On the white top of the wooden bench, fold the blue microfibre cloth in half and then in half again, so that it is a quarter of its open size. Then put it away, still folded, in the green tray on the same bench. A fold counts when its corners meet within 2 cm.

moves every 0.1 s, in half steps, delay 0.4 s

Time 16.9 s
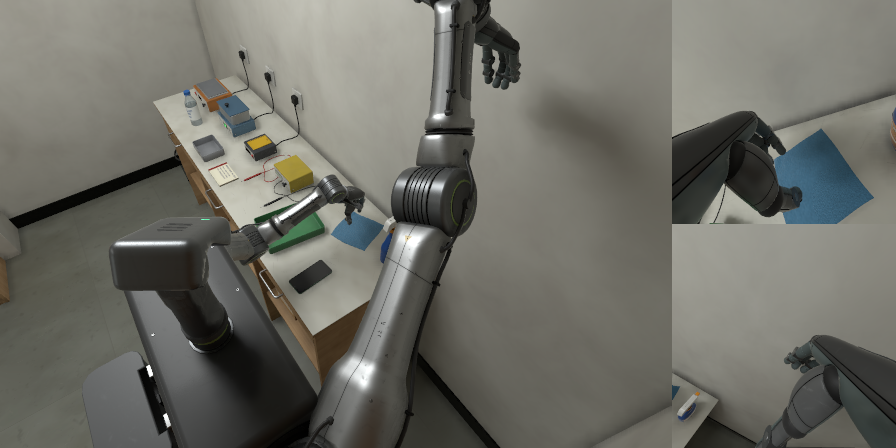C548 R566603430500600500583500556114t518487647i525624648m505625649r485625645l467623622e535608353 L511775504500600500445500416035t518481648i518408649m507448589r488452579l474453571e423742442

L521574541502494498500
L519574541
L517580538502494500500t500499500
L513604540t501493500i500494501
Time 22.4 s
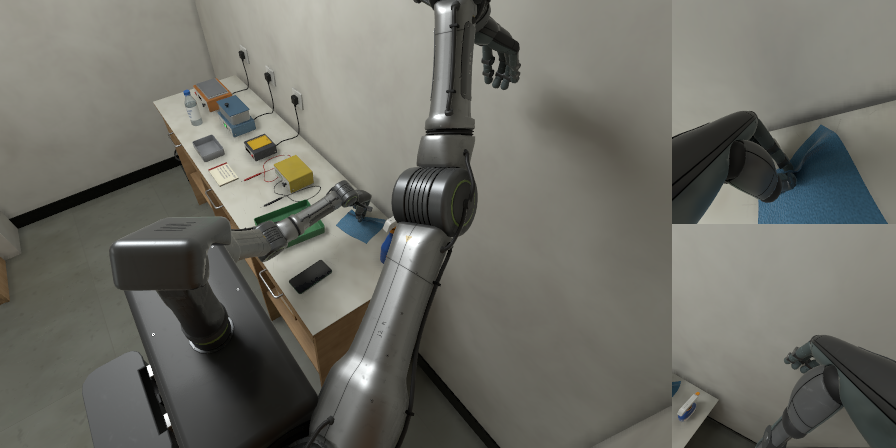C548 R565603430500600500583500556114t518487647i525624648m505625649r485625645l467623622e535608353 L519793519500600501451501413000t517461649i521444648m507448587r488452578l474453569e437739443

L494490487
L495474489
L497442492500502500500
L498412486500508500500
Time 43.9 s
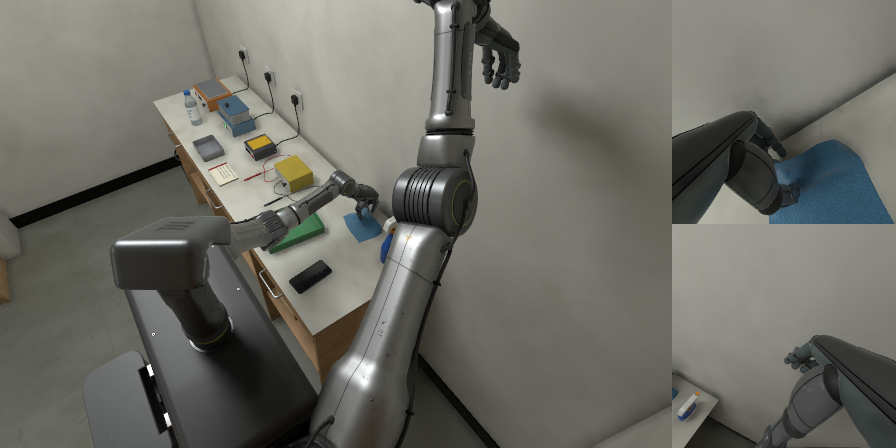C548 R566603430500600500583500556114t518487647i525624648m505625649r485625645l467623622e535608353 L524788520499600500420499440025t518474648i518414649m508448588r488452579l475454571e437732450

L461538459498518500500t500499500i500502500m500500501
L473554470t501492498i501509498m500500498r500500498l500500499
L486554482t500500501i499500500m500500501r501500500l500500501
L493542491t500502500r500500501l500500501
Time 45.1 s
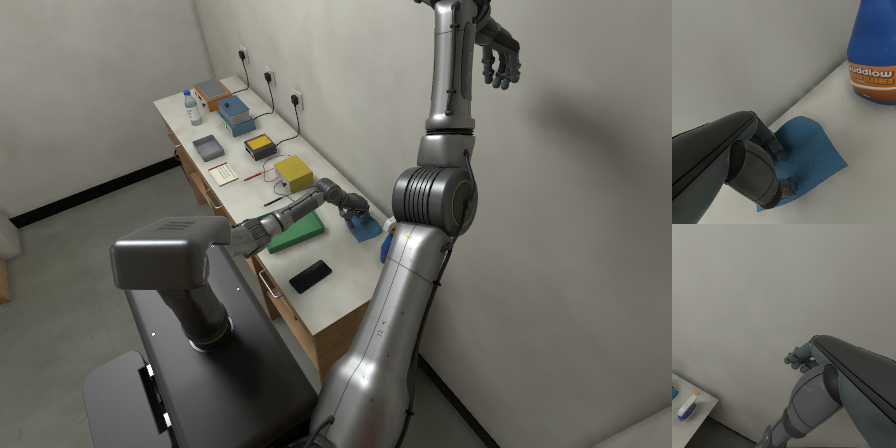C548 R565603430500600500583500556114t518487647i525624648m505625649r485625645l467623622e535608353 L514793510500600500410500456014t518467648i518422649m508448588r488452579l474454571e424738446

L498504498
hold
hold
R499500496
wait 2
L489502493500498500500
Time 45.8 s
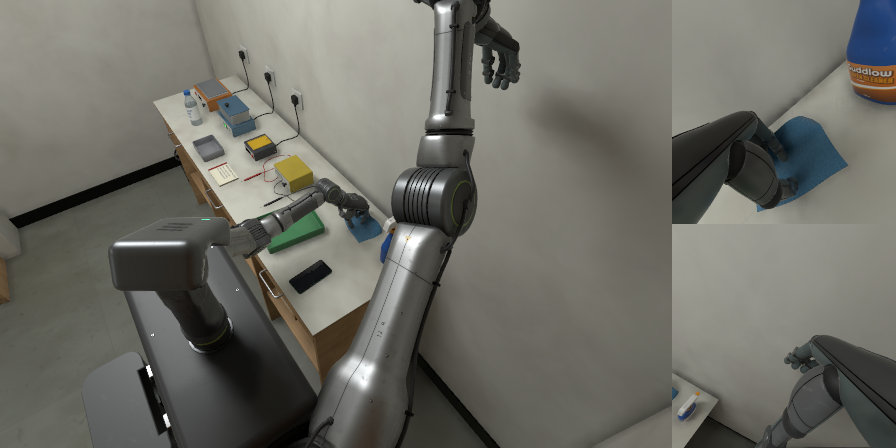C548 R565603430500600500583500556114t518487647i525624648m505625649r485625645l467623622e535608353 L514793510500600500410500456014t518467648i518422649m508448588r488452579l474454571e424738446

L479502487i500498501
L470502484502496500500
L466502484502496500500
L464504483500494500500i500502500
L466504484500494500500
L466504484500494500500i500502499
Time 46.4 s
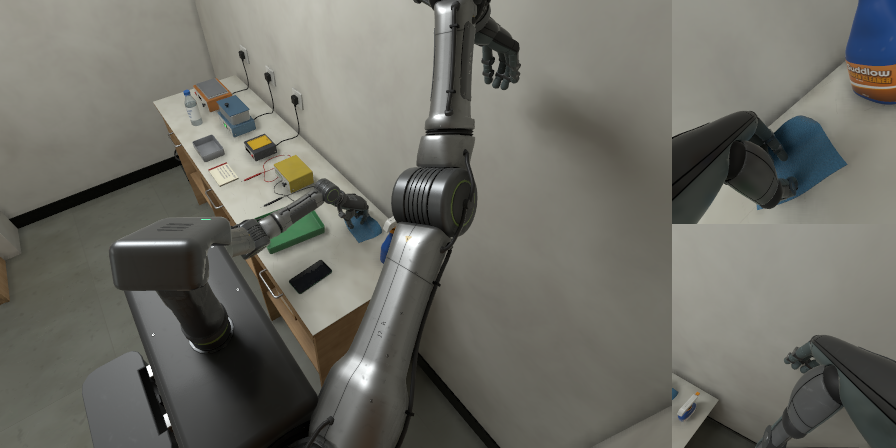C548 R566603430500600500583500556114t518487647i525624648m505625649r485625645l467623622e535608353 L512793509501600501410501456015t518467648i518419650m508448588r488452579l474454571e422739446

L466502484500494500500i500502499
L464502485i500502499
L466502486500496500500t500503501
L473502489t500504501
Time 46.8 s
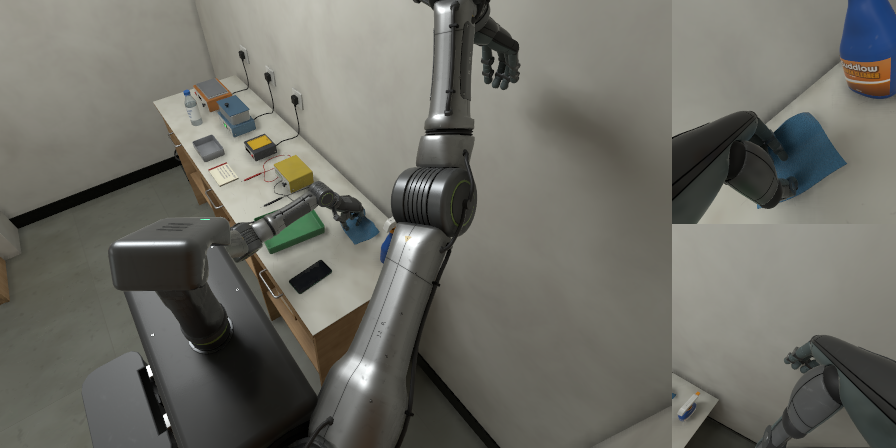C548 R565603430500600500583500556114t518487647i525624648m505625649r485625645l467623622e535608353 L508793507502600502412502453015t518467648i518420650m508448588r488452579l474454571e415741444

L485502492500498500500
Lt500505501
hold
Lt500506501
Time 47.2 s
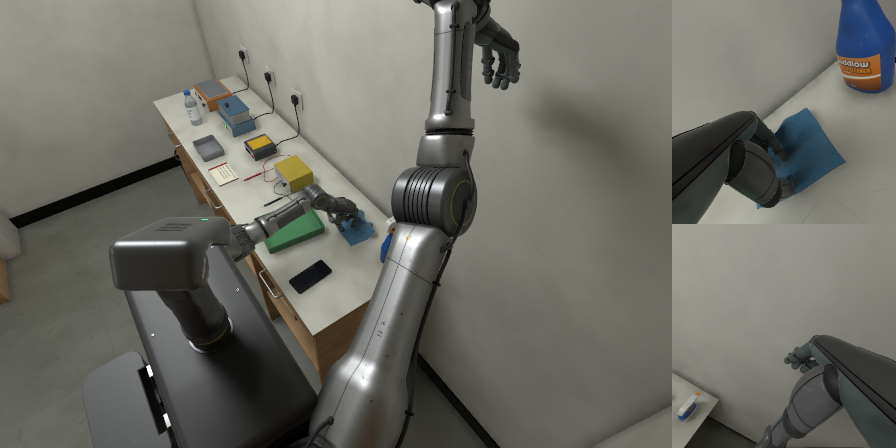C548 R565603430500600500583500556114t518487647i525624648m505625649r485625645l467623622e535608353 L503793505502600502413502451012t518465647i518422649m508448588r488452579l474454571e411742443

hold
Lt500507502
hold
L492502501500498500500
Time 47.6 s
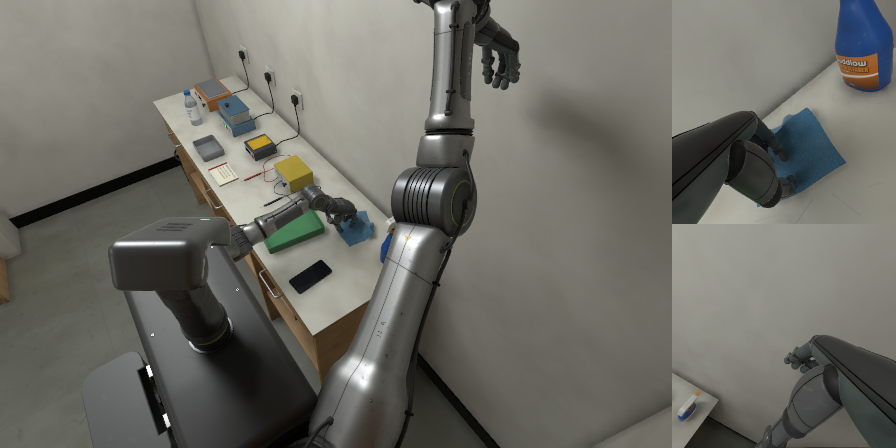C548 R566603430500600500583500556114t518487647i525624648m505625649r485625645l467623622e535608353 L502793505502600502413502450012t518465648i518422649m508448588r488452579l474454571e409742443

L487504508500496500500t499506501
L482504516500494500500
L479504522500492500500
L477504525500492500500
L476504527502492500500t497503500
L476504527502492500500t497502500
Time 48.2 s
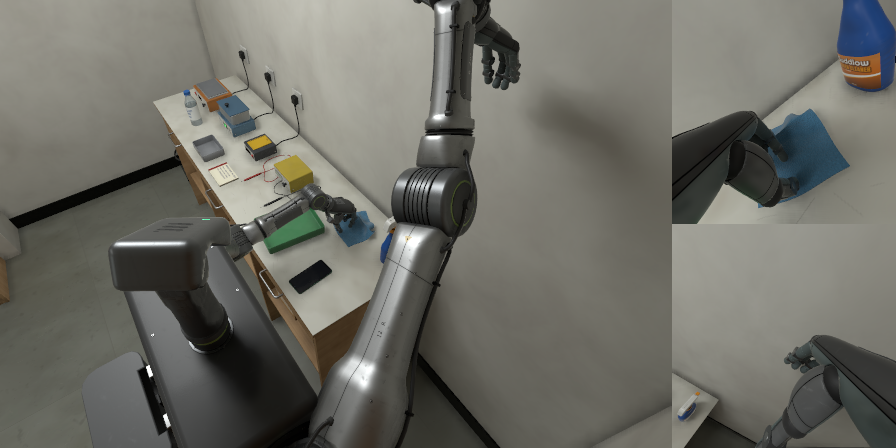C548 R565603430500600500583500556114t518487647i525624648m505625649r485625645l467623622e535608353 L501793506502600501414502449016t519469649i518422649m508448588r488452579l474454571e409741443

L477504525502492500500t496501500
L477502525502492500500t496500499
L477502525t496499499
L479502522502494500500t496499499
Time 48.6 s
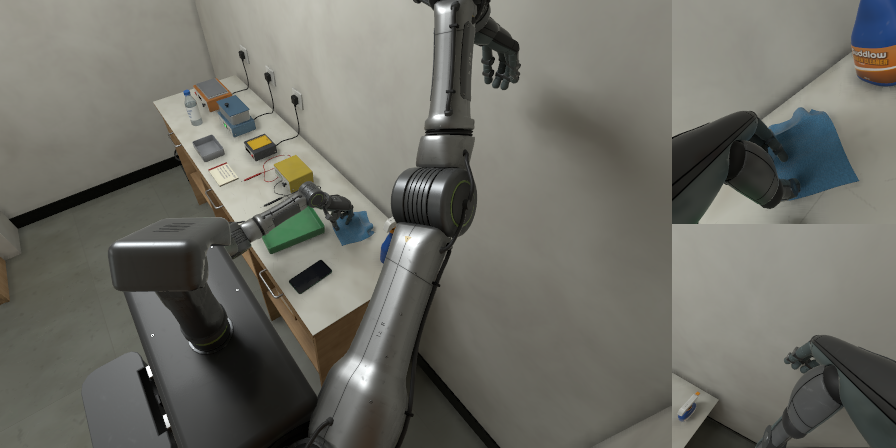C548 R565603430500600500583500556114t518487647i525624648m505625649r485625645l467623622e535608353 L499793510501600501416502446017t520470649i518422649m508448588r488452579l474454571e408740444

Lt498499500
Lt500493499i501506499m500500498r500500498l501500498
Lt502487497i502512497m500500496r500500496l501500497
Lt502484496i502514496
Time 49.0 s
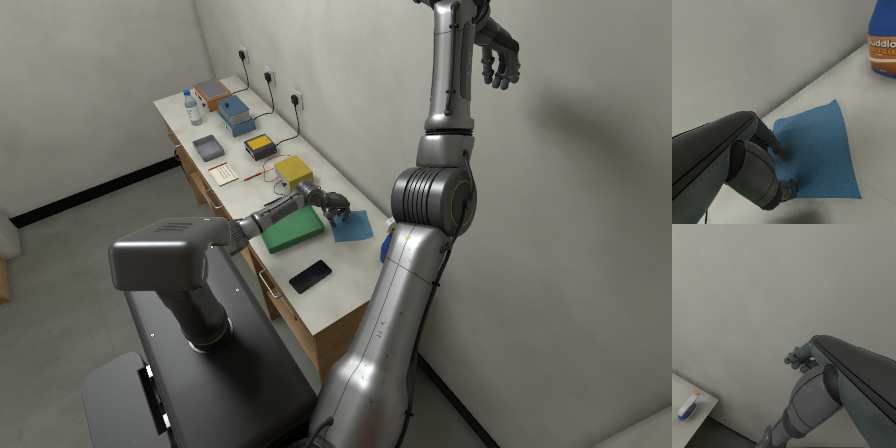C548 R565603430500600500583500556114t518487647i525624648m505625649r485625645l467623622e535608353 L495793514501600501418502442016t518469648i518422649m508448588r488452579l474454571e406738446

Lt501491498i501507498m500500496r500500496l501499497
Lt500500501i500499501m500500496r500500497l501499497
Lt499505502i499495502m500500496r500500497l501499497
Lt499505502m500500496r500499497l500500497
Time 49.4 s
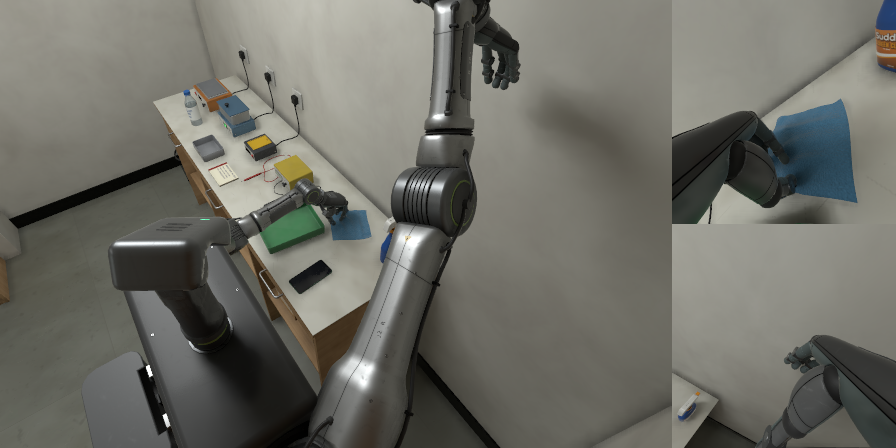C548 R565603430500600500583500556114t518487647i525624648m505625649r485625645l467623622e535608353 L494793515501600502419502441000t519457645i520433646m508448585r488452576l475454569e406738446

Li499497501m500499497l500499498
L500498496t500504501i499498501m500499500r500498499
Li499498501m500500502r500499501l500500501
Lm500501504r500500502l500501502
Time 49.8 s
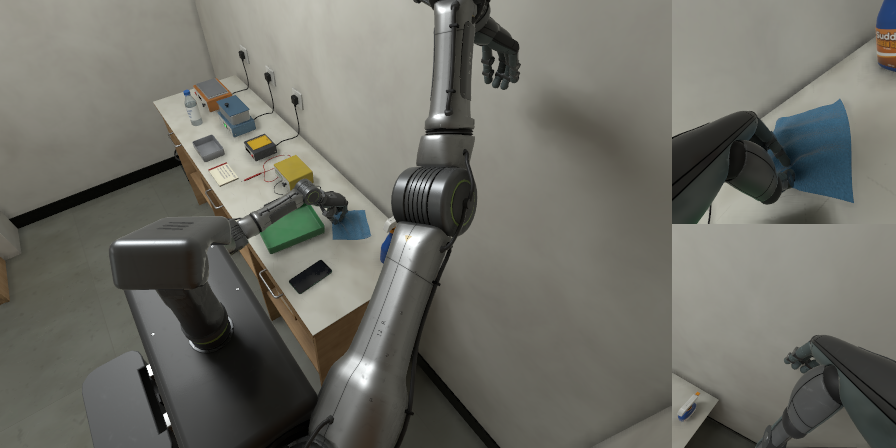C548 R565603430500600500583500556114t518487647i525624648m505625649r485625645l467623622e535608353 L494793515501600502419502441000t518457646i520431647m508448580r488452572l475452565e406738446

Lt500503501i500498501m499501504r500501503l500501503
Lt500503501m499500504r500501503l501501503
L500498496
L506500487500494500500t500503501i499498500m500500502r500500502l501500502
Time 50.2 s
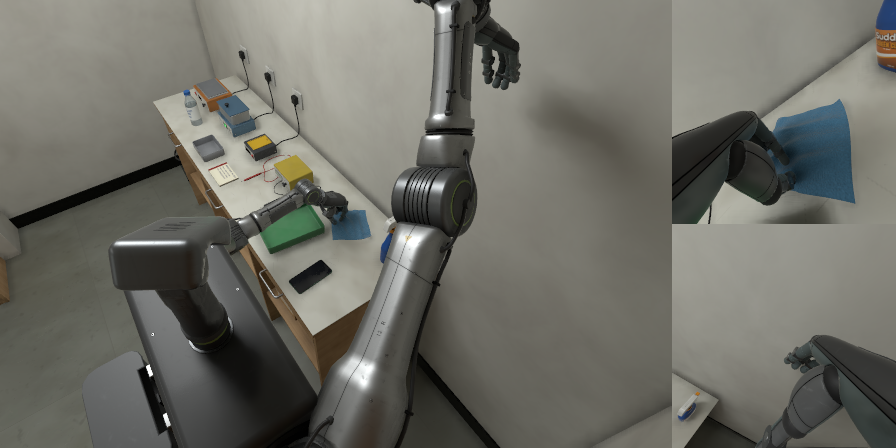C548 R565603430500600500583500556114t518487647i525624648m505625649r485625645l467623622e535608353 L494793515501600502419502441003t518459647i519429648m508448581r488451572l474452565e406738446

L513500475500488500500t500504501i499497500m500500503r500500502l500500502
L521500464500484500500i499496501r500500502l500500502
L523500461500482500500t501504501m500500503r500500502l500500502
L523500459500480500500r500500502
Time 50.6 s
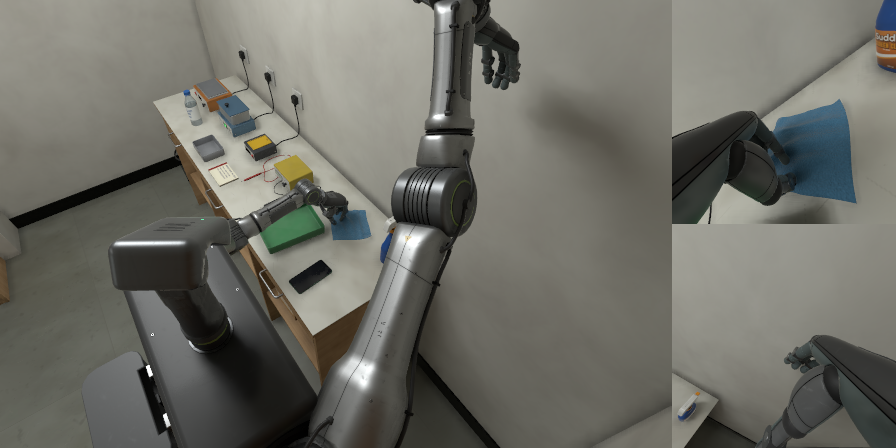C548 R565603430500600500583500556114t518487647i525624648m505625649r485625645l467623622e535608353 L495793515501600502419502441005t518461647i519428649m507448585r488452575l475453568e406738446

L521502458500480500500t502503501i500499500
L520502456500480500500t502503500
L520502456500482500500t502503500i500498499
L518502456500482500500t502504500
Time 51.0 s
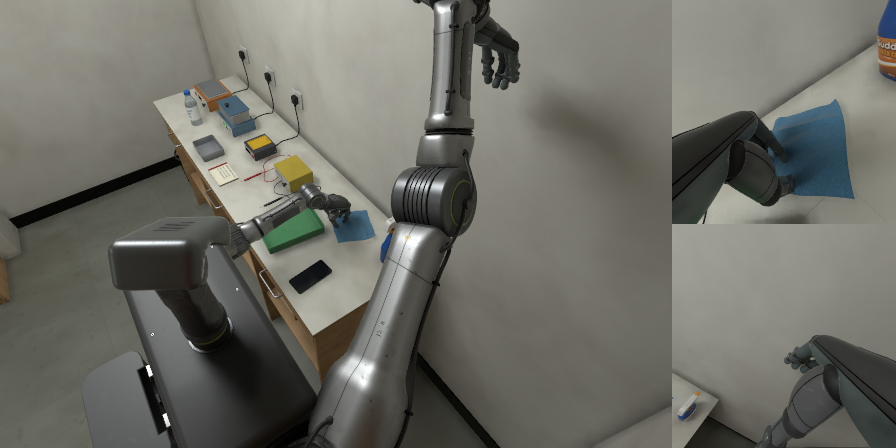C548 R565603430500600500583500556114t518487647i525624648m505625649r485625645l467623622e535608353 L498793510501600502425502434009t517464648i518424650m507449588r489452578l475453571e408742442

L516502456500482500500i499498500
L514502453500482500500t501502500
L514502453500482500500t501494499i501506499m500500498r500500499l500500499
L514502453500482500500t501486497i502513496m500500496r500500496l500500497
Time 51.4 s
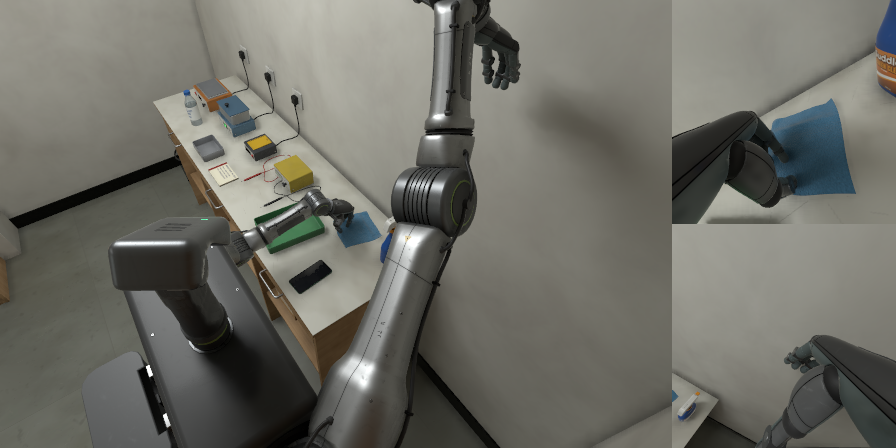C548 R565603430500600500583500556114t518487647i525624648m505625649r485625645l467623622e535608353 L501793504501600502432502426011t517465647i518423649m507448589r489452578l475453571e410746437

L512500455500484500500t502482496i503517495l501500497
L508500467t502488497i502511497m500500496r500500496l501499497
L504496480502494500500t501497500i500502500m500500496r500500497l501499497
Lt500501501i499499501m500500496r500500497l501499497
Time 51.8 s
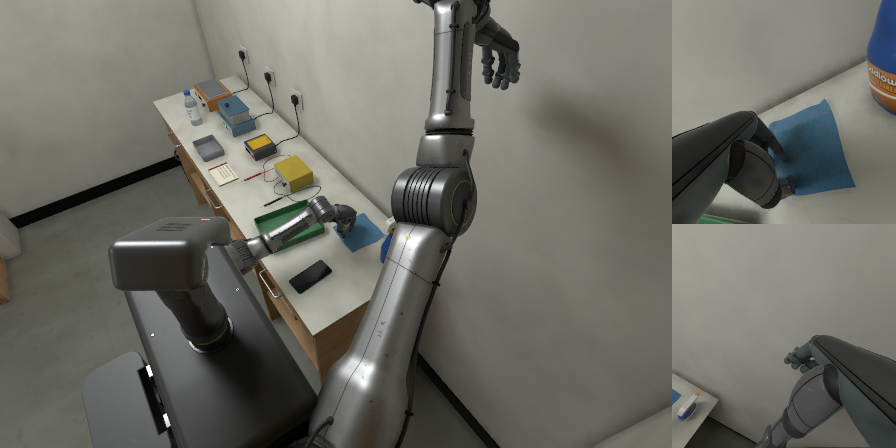C548 R565603430500600500583500556114t518487647i525624648m505625649r485625645l467623622e535608353 L504793497501600502440502420004t518460646i519428648m508448586r489452577l474453570e413750432

Lt500502501i499498501m500500496r500500497l500499497
Lt500503501i499497501m500500496r499499497l500500497
L500498498t500504501i500497501m500499497l500499498
Li499496502m500499500r499499500l500500501
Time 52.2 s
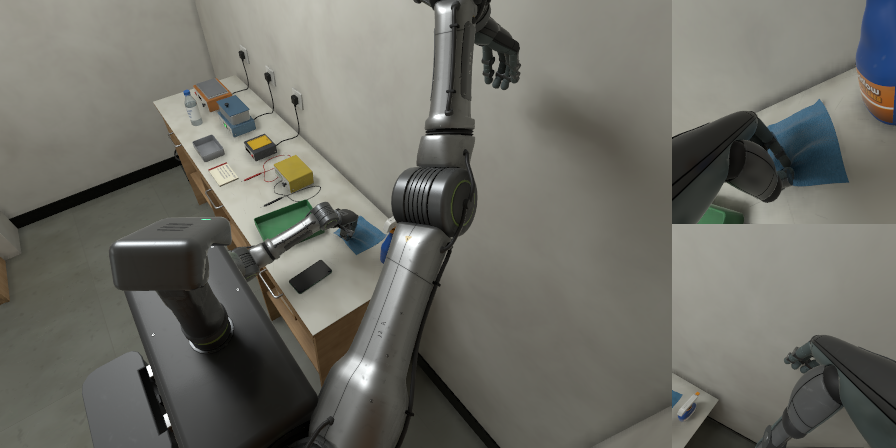C548 R565603430500600500583500556114t518487647i525624648m505625649r485625645l467623622e535608353 L505793493501600502444503417000t518453645i520435646m508448581r489452572l475452566e415753428

Lt499504501m500500503r500500502
L498502498i499497501m500501504r500500503l501501503
Lt500503501m500501504r500500503l501501503
Lm500500504r500500503
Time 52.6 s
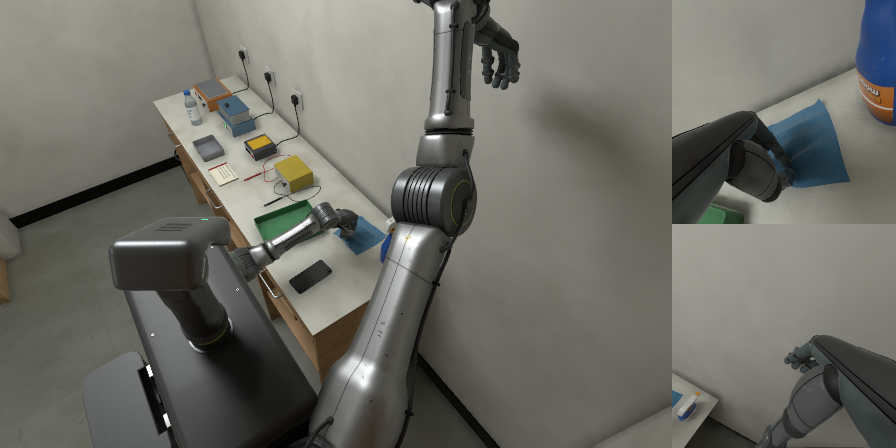C548 R565603430500600500583500556114t518487647i525624648m505625649r485625645l467623622e535608353 L505793493501600503444503417000t518455646i519432648m508447578r488451570l474451563e415753428

Lr500500503l500501502
Lm500500503l500501502
hold
Lr500500501
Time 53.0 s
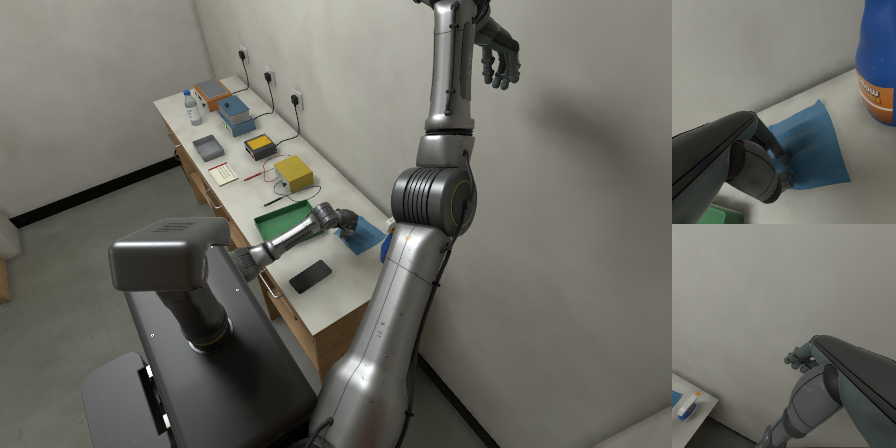C548 R565603430500600500583500556114t518487647i525624648m505625649r485625645l467623622e535608353 L505793493501600503444503417000t518457647i519430648m508448583r488451574l475452567e415753428

L498500498t500504501i500497501
L498494498t499512502i499489501m499500502r500501502l501500501
L498482498t500521502i499481501l501500502
L498466498t500522501i499480500m500500502r500500502
L504452500500502500500t500516500l500500501
L510444501500508500500t500507500
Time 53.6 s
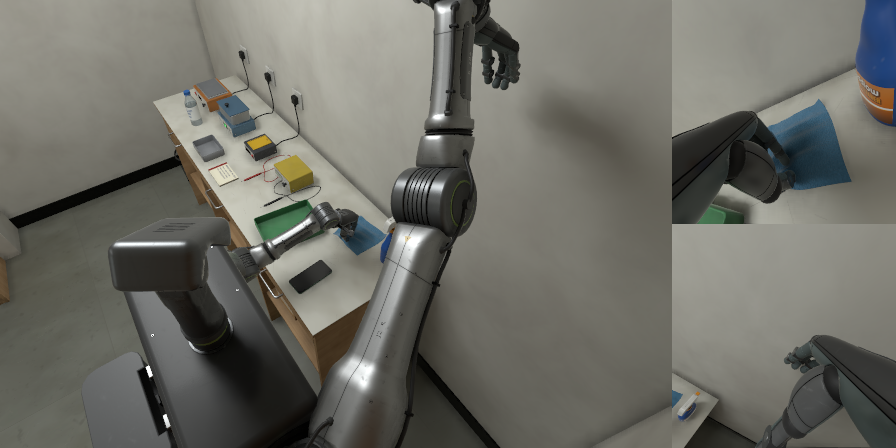C548 R565603430500600500583500556114t518487647i525624648m505625649r485625645l467623622e535608353 L505793493501600503444503417004t518460647i519427649m508448586r488452577l475453569e415752428

L520446504500516500500t500502500
L529450508498522502500
L537456513498528502500
L543462513498532502500
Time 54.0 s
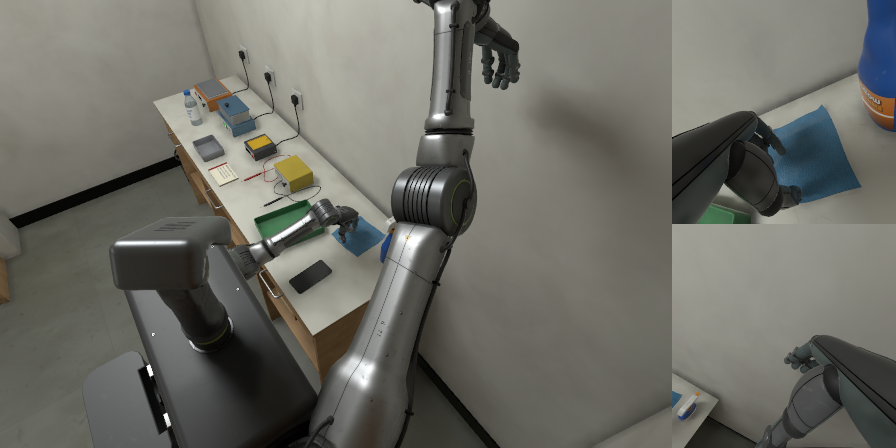C548 R565603430500600500583500556114t518487647i525624648m505625649r485625645l467623622e535608353 L505787494501600503443503418036t518482648i518407649m508448588r488452578l475454571e415751431

L543466513498534502500t500499500
L544466516498534500500
L539470511498530500500
hold
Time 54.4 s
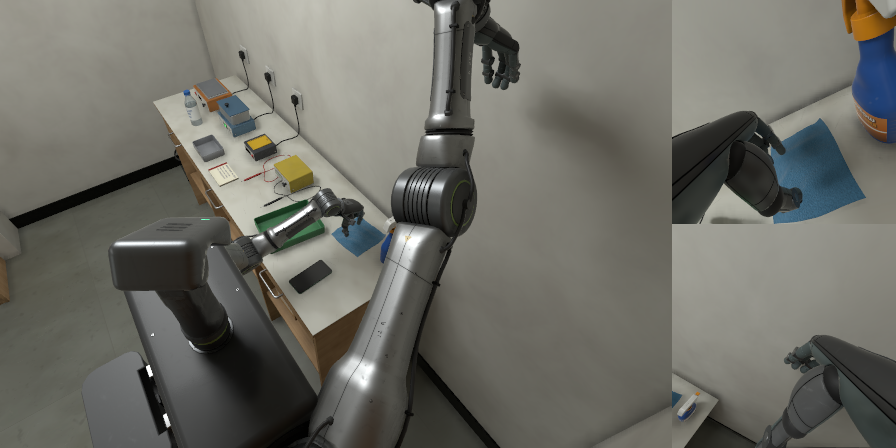C548 R565603430500600500583500556114t518487647i525624648m505625649r485625645l467623622e535608353 L511780496500600501432501427036t518482648i518407649m508448588r488452578l475454571e418747437

L510488501
hold
hold
hold
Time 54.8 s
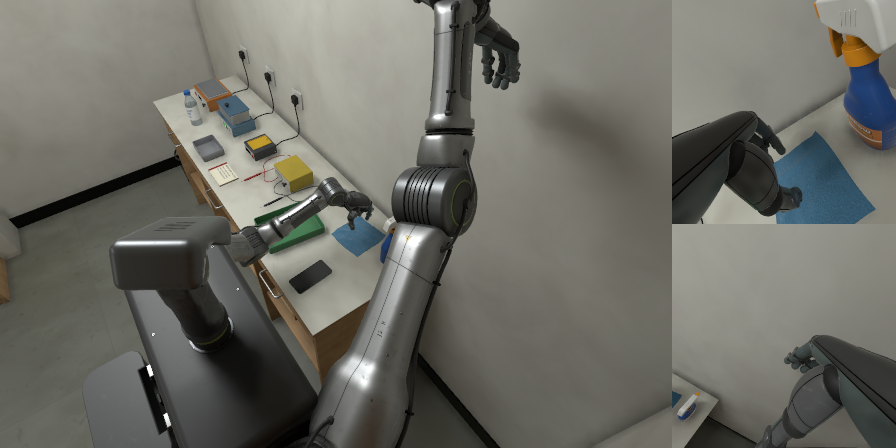C548 R565603430500600500583500556114t518487647i525624648m505625649r485625645l467623622e535608353 L517776498500600500421500439035t518481648i518407649m508448588r488452578l475454571e423742442

L493526495500498500500
L487556494500494498500
L485582492
L487586494502494498500
L493570495
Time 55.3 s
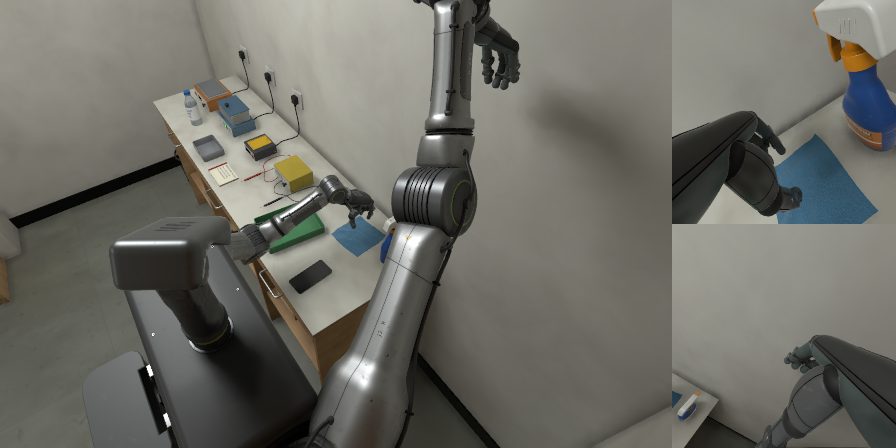C548 R565603430500600500583500556114t518487647i525624648m505625649r485625645l467623622e535608353 L517776498500600500420500440035t518481648i518407649m508448588r488452578l475454571e423742443

L495548495
L499528496
L499514496
hold
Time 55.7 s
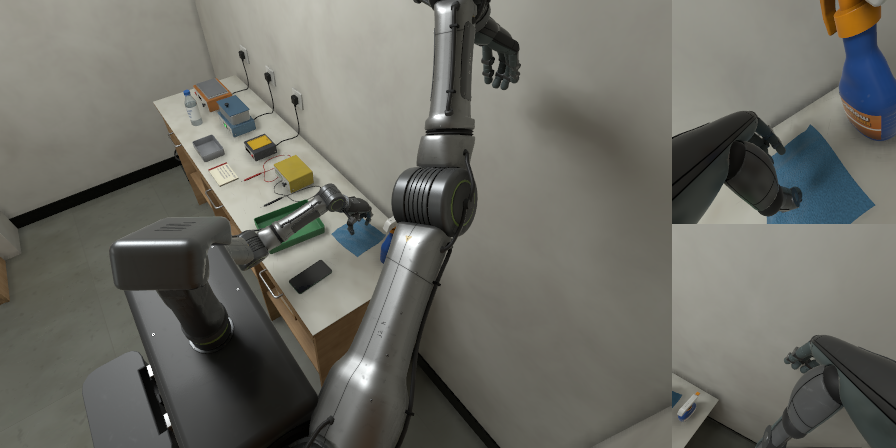C548 R565603430500600500583500556114t518487647i525624648m505625649r485625645l467623622e535608353 L515788498501600500422501438035t518481648i518407649m508448588r488452578l475454571e422746437

L498504498
hold
hold
hold
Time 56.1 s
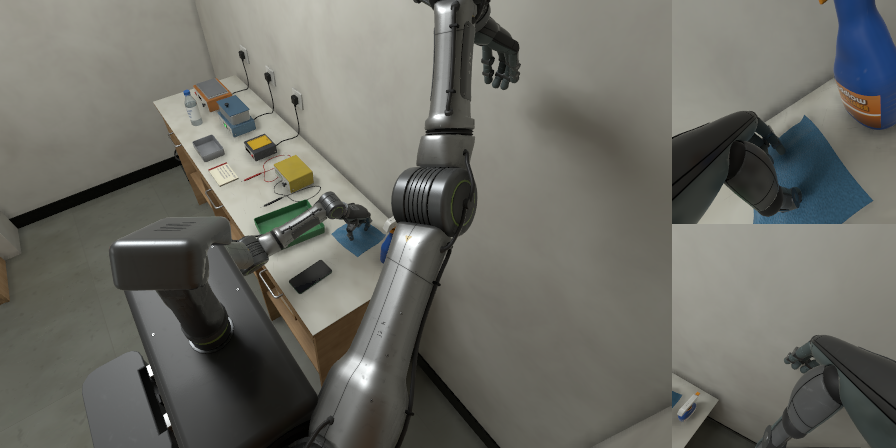C548 R565603430500600500583500556114t518487647i525624648m505625649r485625645l467623622e535608353 L515793498501600501422501437036t517481648i518407649m508448588r488452578l475454571e422747436

Lt500497500i500503500
Lt500495500i500505500
hold
Li500505500
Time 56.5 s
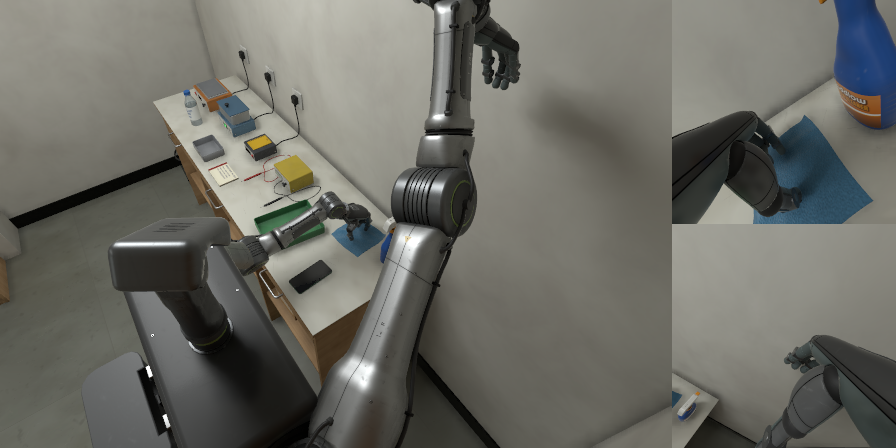C548 R565603430500600500583500556114t518487647i525624648m505625649r485625645l467623622e535608353 L515793498500600501422501437036t517482648i518407649m508448588r488452578l475454571e422747436

Lt501495500i500505500
hold
Lt501495500i500505500
Lt501494500i500505500
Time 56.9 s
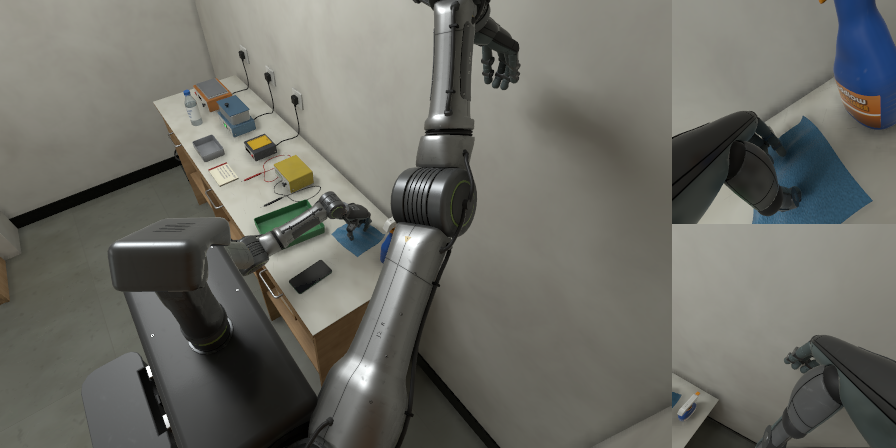C548 R565603430500600500583500556114t518487647i525624648m505625649r485625645l467623622e535608353 L515793498500600501422501437032t517480648i518412649m508448588r488452578l475454571e422747436

Li500505500
Lt500493499i500505500
Lt500493499i500505500
Lt500493500i500505500
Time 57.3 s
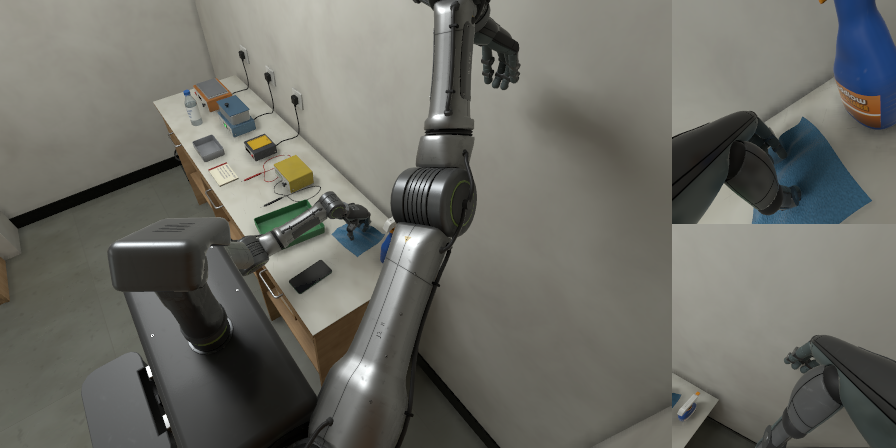C548 R565603430500600500583500556114t518487647i525624648m505625649r485625645l467623622e535608353 L515793498500600501422501437028t517479649i518417649m508448588r488452578l475454571e422747436

Li500505500
Lt500496500i500506500
Lt501494500i501506500
Lt501494500i501506500
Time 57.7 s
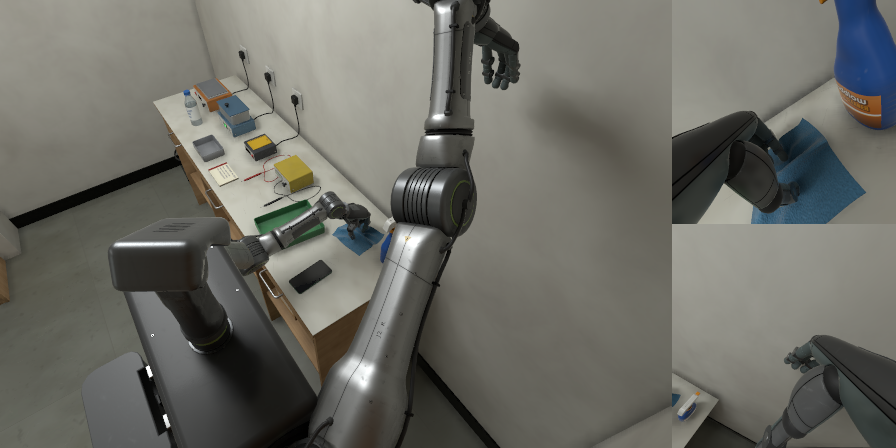C548 R565603430500600500583500556114t518487647i525624648m505625649r485625645l467623622e535608353 L515793498501600501422501437019t517472648i518422649m508448588r488452578l475454571e422747436

Lt501494500i501506500
Lt500493500i500506500
Lt500493500i500506500
Lt500493500i501507500
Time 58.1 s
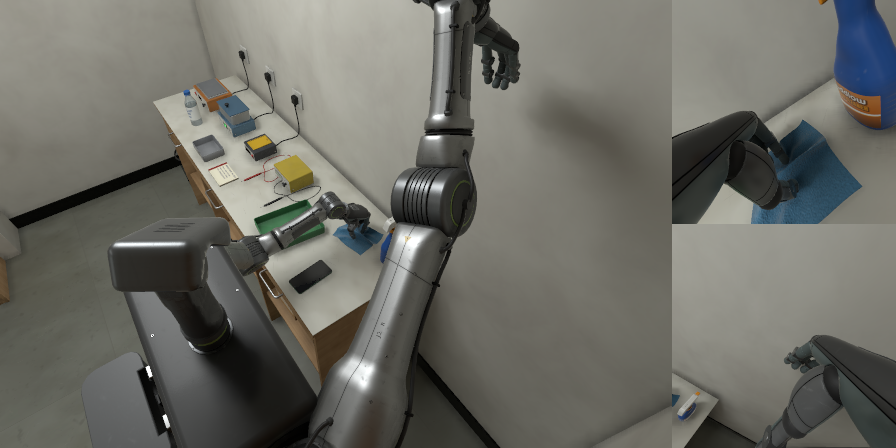C548 R565603430500600500583500556114t518487647i525624648m505625649r485625645l467623622e535608353 L515793498501600501422501437012t518468648i519429650m508448588r488452578l475454571e422747436

Lt500492499i501507499
L498506498t500492499i501507498
Lt501492499
Lt501493499
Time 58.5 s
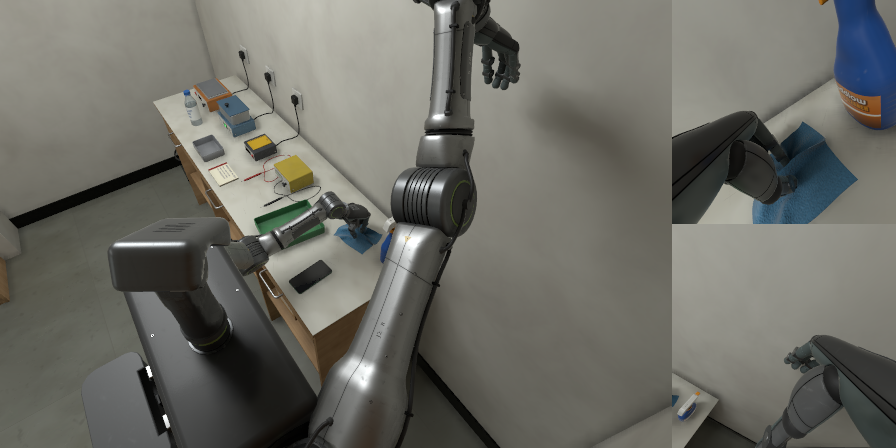C548 R565603430500600500583500556114t518487647i525624648m505625649r485625645l467623622e535608353 L515793498501600501422501437003t517463649i519436650m508448588r488452578l475454571e422747436

Lt501492498i500503499
Lt502479492i503517493m500500497r500500497l500500498
Lt504467486i506530485m500500496l501500497
Lt505463483i507534482r500500496
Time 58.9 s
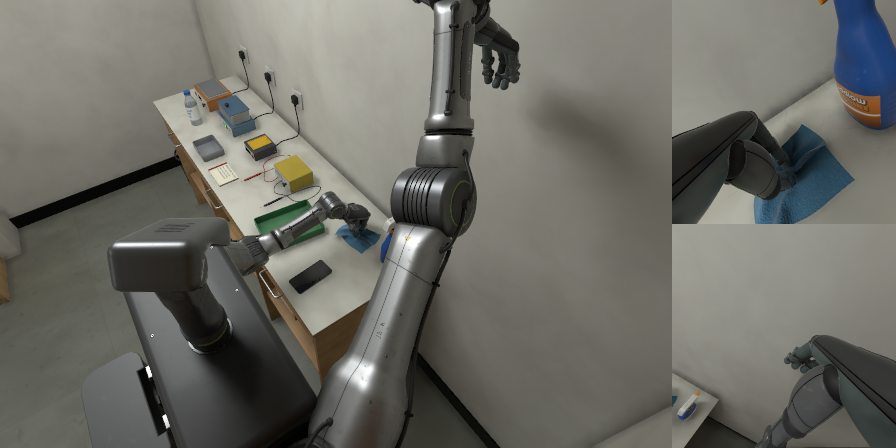C548 R565603430500600500583500556114t518487647i525624648m505625649r485625645l467623622e535608353 L515793498501600501422501437000t517459649i520441649m508448588r488452578l475454571e422747436

Li507533482m500500496r500500497l501499497
Lt505462483m500500496r500500497l501499497
Lt505461482i507533481m500500496r500500497l501499497
Lm500500496r500499497l500500497
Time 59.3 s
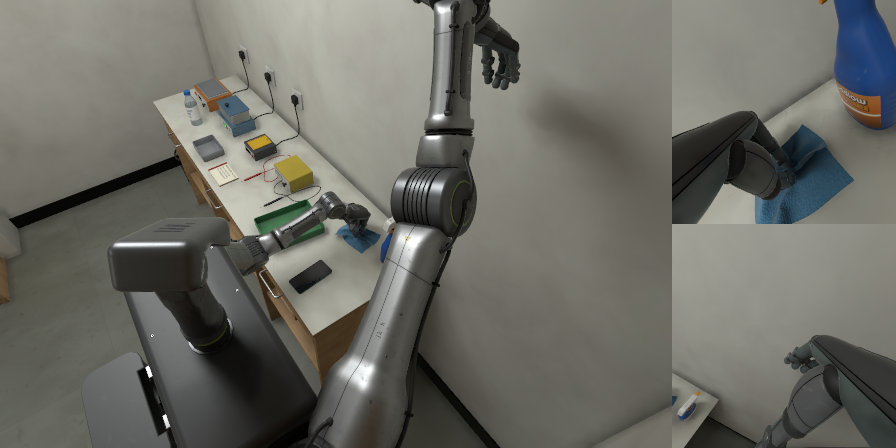C548 R565603430500600500583500556114t518487647i525624648m505625649r485625645l467623622e535608353 L515793498501600501422501437000t517458648i520442649m508448584r488452575l475454568e422747436

Lm500500496r500499497l500500497
Lr500499497
Lm500499497r499499497l500499498
hold
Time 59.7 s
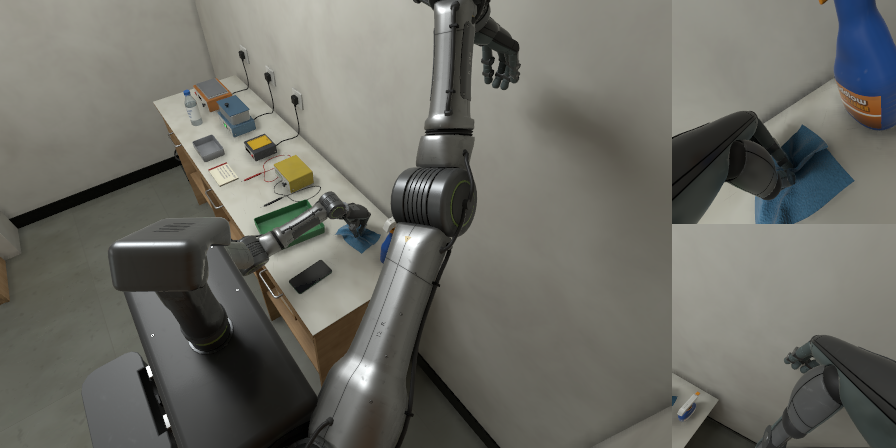C548 R565603430500600500583500556114t518487647i525624648m505625649r485625645l467623622e535608353 L515793498501600501422501437000t517458648i520442649m508448580r489452572l475452564e422747436

Lm500499498r499499498l500499499
L497496496m500499499r500498498l500499499
L497488496l500499499
L496480498500500502500
L498474498
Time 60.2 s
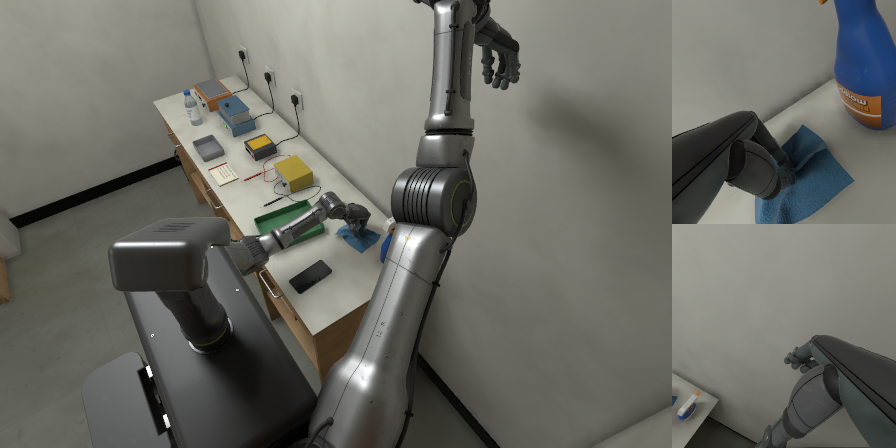C548 R565603430500600500583500556114t518487647i525624648m505625649r485625645l467623622e535608353 L515793498501600501422501437000t517458648i520442649m508447575r488450568l474451561e422747436

L500470498
L500472496
L500478496
hold
hold
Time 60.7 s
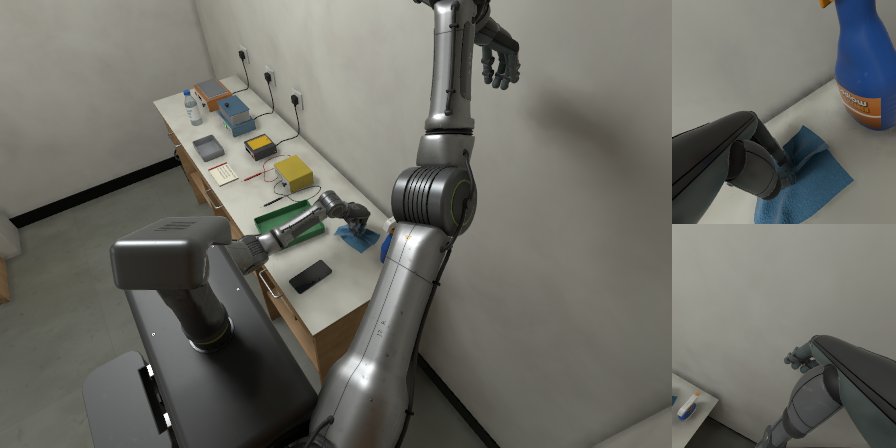C548 R565603430500600500583500556114t518487647i525624648m505625649r485625645l467623622e535608353 L515791498500600501422500437000t517458648i520442649m508446575r488449567l474450560e422747437

hold
hold
hold
hold
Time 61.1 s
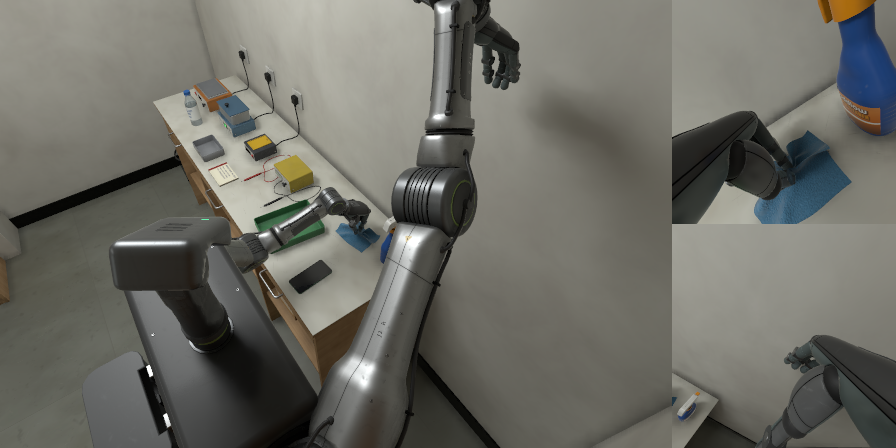C548 R566603430500600500583500556114t518487647i525624648m505625649r485625645l467623622e535608353 L515788498500600501422500437000t517458648i520442649m508446575r488449567l474450560e422746438

L498496498
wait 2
L499508496
L499518496500500498500
L499526496
L498524498
L500518498
L500512498
